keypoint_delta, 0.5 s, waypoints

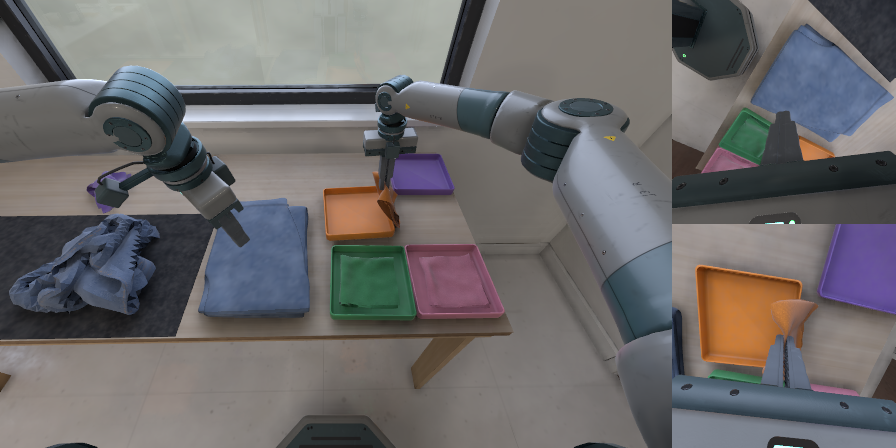R 141 539 621, 3 100 0, 100 -3 7, 4. L -175 401 315, 12 99 12, -71 0 71, 0. Base. Head 0 49. Camera 661, 0 76 66, 100 0 0

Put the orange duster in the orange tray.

R399556496559497504549488504 L499500500498500503504500497 B500500500
